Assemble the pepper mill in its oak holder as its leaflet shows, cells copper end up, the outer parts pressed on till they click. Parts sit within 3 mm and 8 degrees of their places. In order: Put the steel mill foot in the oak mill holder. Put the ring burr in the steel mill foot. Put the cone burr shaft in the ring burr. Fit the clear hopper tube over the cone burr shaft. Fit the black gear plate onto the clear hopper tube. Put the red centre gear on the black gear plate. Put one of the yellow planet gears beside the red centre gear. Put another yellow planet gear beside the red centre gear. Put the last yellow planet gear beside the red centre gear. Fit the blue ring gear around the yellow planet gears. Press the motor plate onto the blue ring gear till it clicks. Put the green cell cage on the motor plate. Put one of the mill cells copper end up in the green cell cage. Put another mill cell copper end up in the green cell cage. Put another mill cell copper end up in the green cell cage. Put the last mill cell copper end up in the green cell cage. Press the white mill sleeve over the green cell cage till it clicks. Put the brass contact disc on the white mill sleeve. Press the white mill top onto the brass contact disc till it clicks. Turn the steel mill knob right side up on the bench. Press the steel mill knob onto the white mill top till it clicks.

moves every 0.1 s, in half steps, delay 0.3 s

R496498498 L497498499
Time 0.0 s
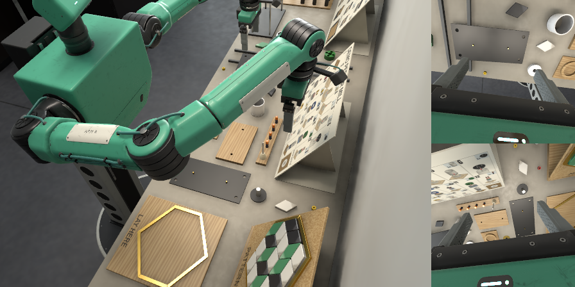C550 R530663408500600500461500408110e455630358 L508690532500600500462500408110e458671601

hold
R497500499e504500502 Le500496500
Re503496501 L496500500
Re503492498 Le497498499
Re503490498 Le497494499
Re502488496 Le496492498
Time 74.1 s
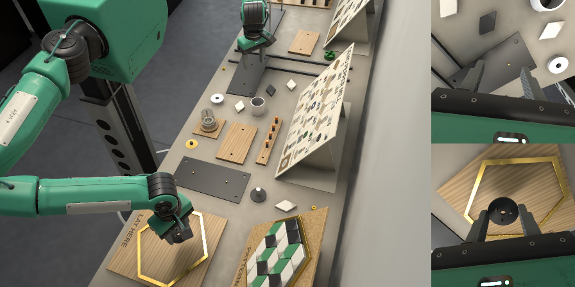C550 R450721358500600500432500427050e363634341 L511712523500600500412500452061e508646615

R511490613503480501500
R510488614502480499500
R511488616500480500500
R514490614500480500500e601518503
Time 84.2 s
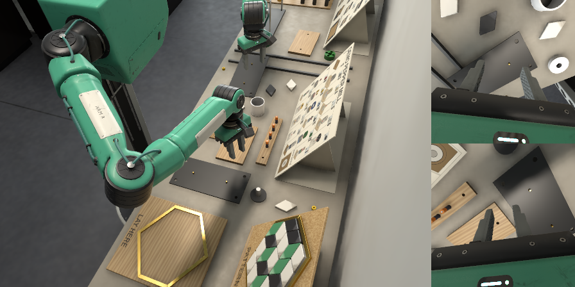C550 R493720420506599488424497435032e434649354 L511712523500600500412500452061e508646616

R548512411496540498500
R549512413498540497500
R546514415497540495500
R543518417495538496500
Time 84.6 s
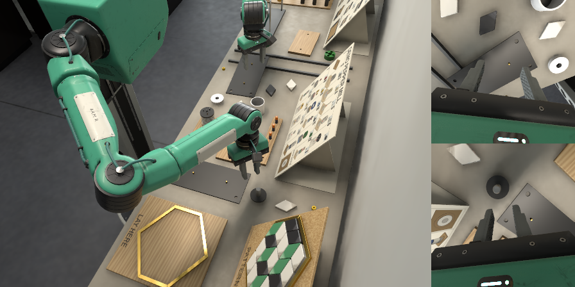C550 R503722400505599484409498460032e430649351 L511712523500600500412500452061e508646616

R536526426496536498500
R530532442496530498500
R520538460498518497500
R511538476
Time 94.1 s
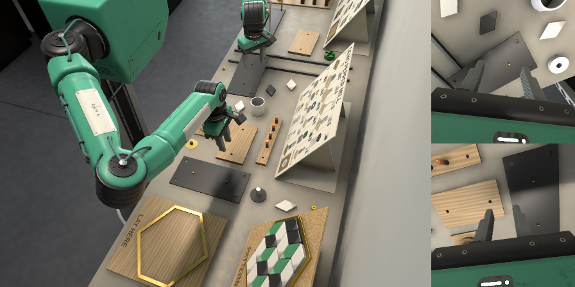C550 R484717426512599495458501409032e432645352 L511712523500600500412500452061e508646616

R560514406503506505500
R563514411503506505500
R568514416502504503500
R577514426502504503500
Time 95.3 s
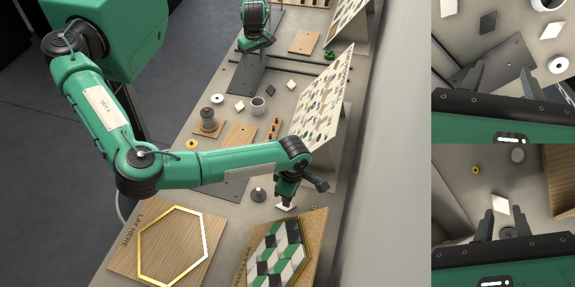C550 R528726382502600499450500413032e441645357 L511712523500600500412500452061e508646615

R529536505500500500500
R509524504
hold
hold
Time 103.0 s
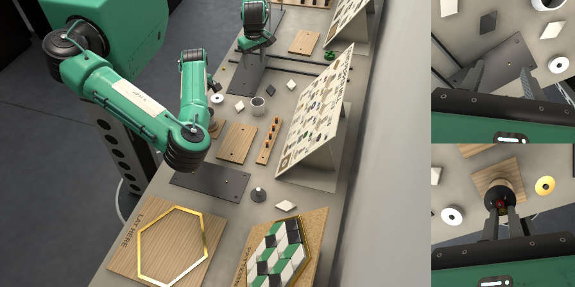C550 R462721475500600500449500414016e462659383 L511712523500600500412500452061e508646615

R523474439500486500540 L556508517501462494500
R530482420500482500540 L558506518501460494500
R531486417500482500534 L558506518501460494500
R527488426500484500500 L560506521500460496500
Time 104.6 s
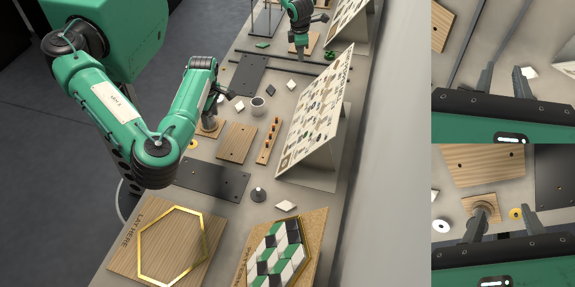C550 R471712452500600500464500407060e449646363 L559719540509599507502507400032e507647616

L560504521501460494500
L560504521501460494500
L560506521501460494500
L559506522501460494500
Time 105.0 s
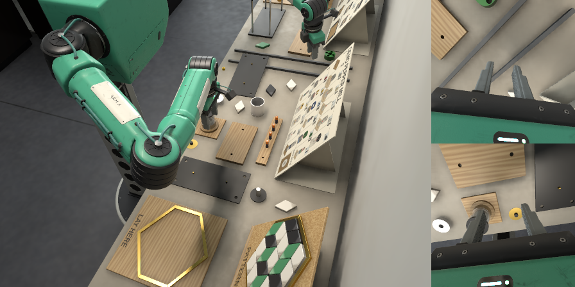C550 R471712452500600500464500407060e449646363 L572721545510599510530506405032e510648612

L558506521500460493500
L558506521500460493500
L556506522501460494500
L556506522501462494500
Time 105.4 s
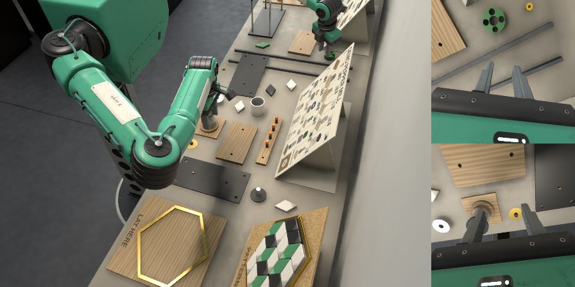C550 R471712452500600500464500407060e449646363 L585723550510599513556505418032e513650607

L558506521501460494500e524506447
L554508518500460493500e526502446
L548512517500462493500
L540516515501466494500
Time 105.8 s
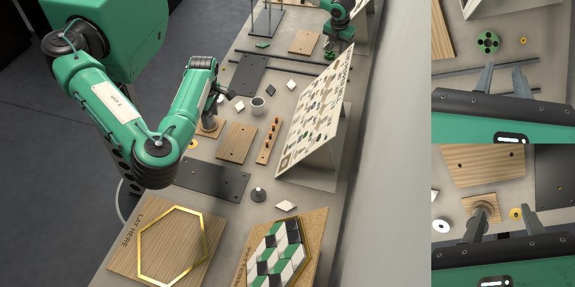C550 R471712452500600500464500407060e449646363 L598725554509598516578503437032e517652599

L533522512501472497500
L525530510501484497500
L516536507
L505524504
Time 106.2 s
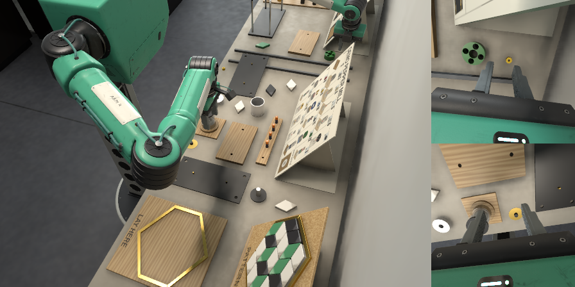C550 R471712452500600500464500407060e449646363 L608728558507598519592501460032e521653589

hold
hold
hold
hold
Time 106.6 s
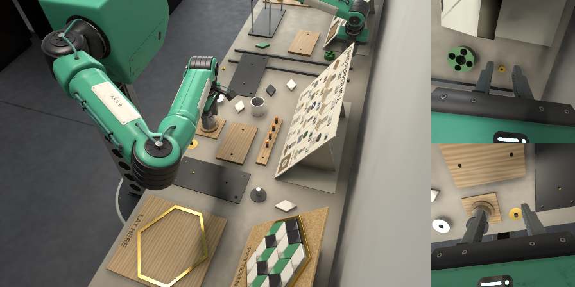C550 R471712452500600500464500407060e449646363 L611735559507598519593500464032e522657581

hold
L498496497
L497496495
L495494496
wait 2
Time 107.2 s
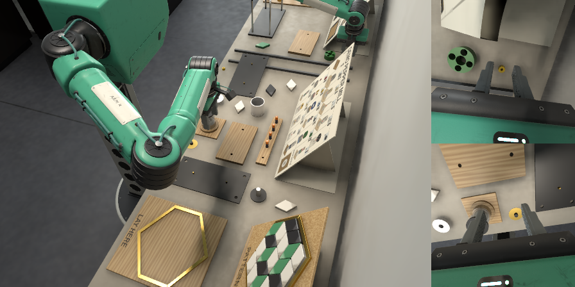C550 R471712452500600500464500407060e449646363 L611735559507598519593500464032e522657581

hold
L497514499
L497530499
L494534499
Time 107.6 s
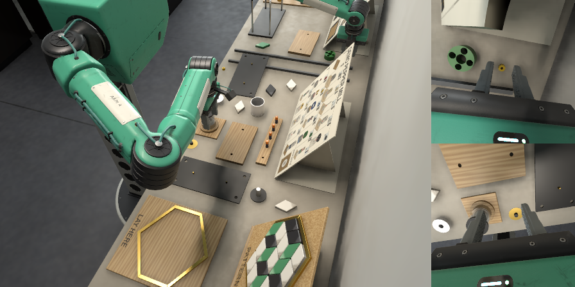C550 R471712452500600500464500407060e449646363 L611734559507598519593500464032e522656582

L497524499
L498510501
hold
hold
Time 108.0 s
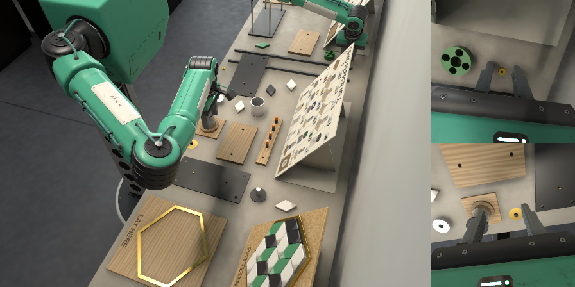C550 R471712452500600500464500407060e449646363 L611740559507598519593500464032e522659579

L494496499500500500468
hold
hold
L497498499
hold
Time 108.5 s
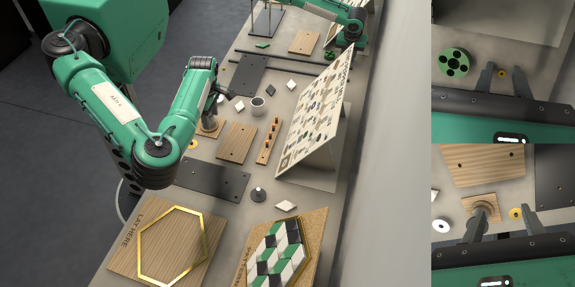C550 R471712452500600500464500407060e449646363 L611741559507598519593500464025e522660578

hold
L496474498
L491448494
L474428485500502500500
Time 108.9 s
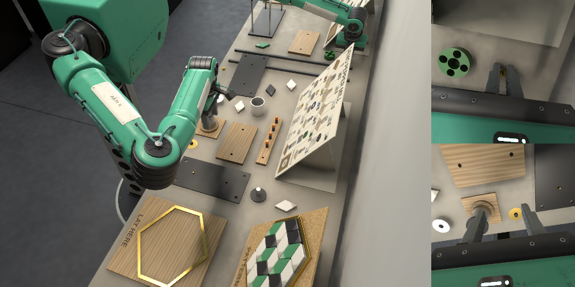C550 R471712452500600500464500407060e449646363 L611741559507598519593500464011e522660578

L452426476500506500500e489464561
L428442464500512500500
L412462453500516500500
L401478446501518502500
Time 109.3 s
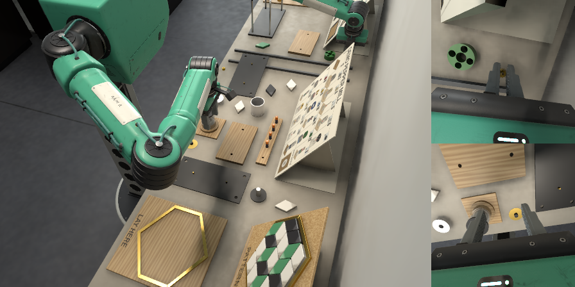C550 R471712452500600500464500407060e449646363 L610733558508598519593500464011e522656584

L400482445499516503500
L400484442499516503500
L403484443499516503500e492496517
L402484441500518500500e496494509
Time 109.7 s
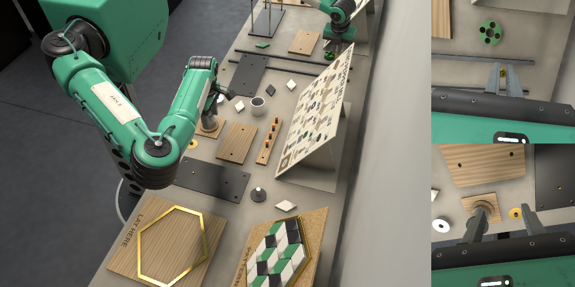C550 R471712452500600500464500407060e449646363 L593724549511598519589499454011e517652598

L403484443500516500500
L401486444501516502500
L401488444499516503500
L401488444499518503500
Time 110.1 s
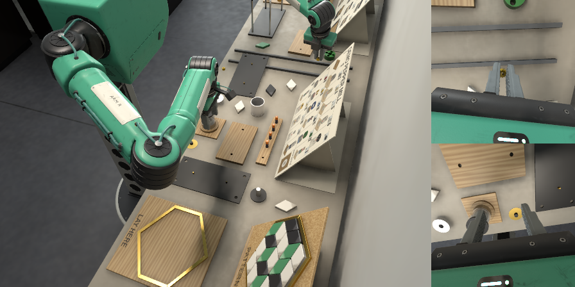C550 R471712452500600500464500407060e449646363 L574721537512598517583499444011e514651604

L402484445500518500500e508504486
L401482444500516500500e511506476
L400484442500516500500e514508470
L400488442501516502500e518510461
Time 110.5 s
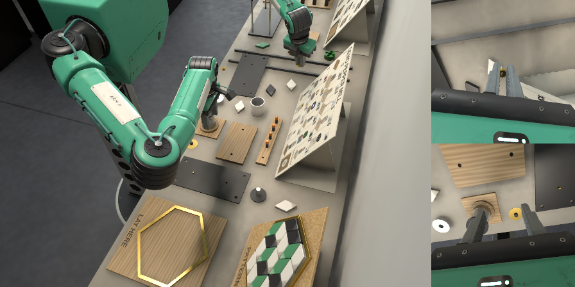C550 R471712452500600500464500407060e449646363 L554718526514598515575500434011e514652604

L402488441501518502500
L403488443499516503500
L407488445498516501500
L419488454500514500500
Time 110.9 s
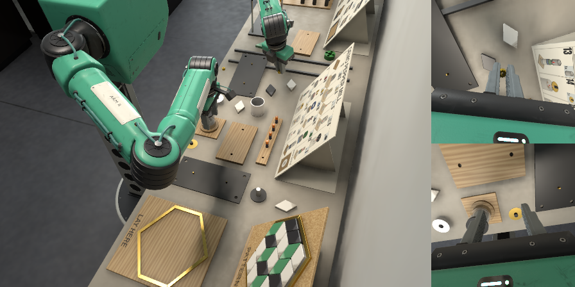C550 R471712452500600500464500407060e449646363 L533715515516598514567499426011e516653599

L436488462500512500500
L461492479
L484498493
hold
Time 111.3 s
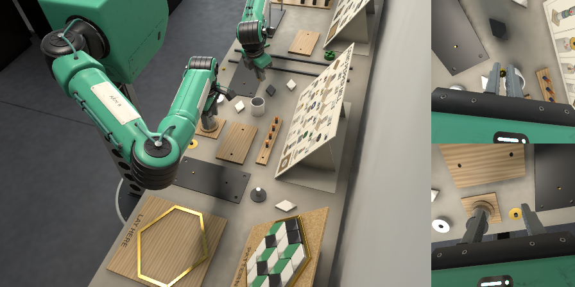C550 R471712452500600500464500407060e449646363 L515713504517598512558499419011e520657589

hold
hold
hold
hold
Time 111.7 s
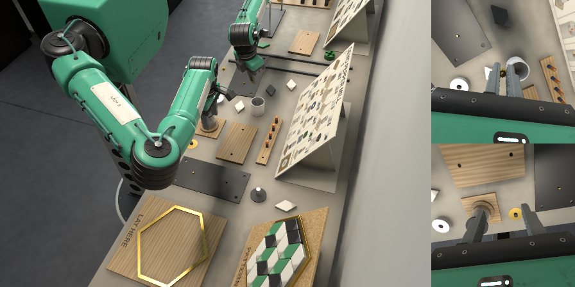C550 R471712452500600500464500407060e449646363 L510712501517598511556500417011e521658585

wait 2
B498497500
B492489500
L497498499 B484478500
B475466500
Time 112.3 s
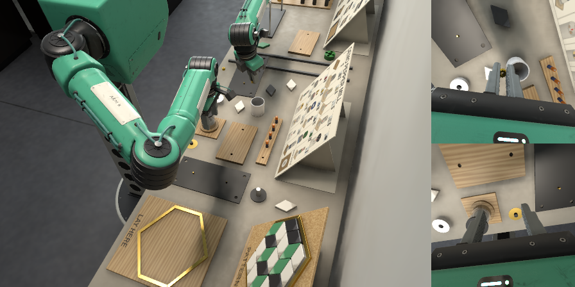C550 R471712452500600500464500407060e449646363 L510712501517598511556500417011e521658585

R489498493502500499500 B469457500
B465452500
B463450500
B464451500
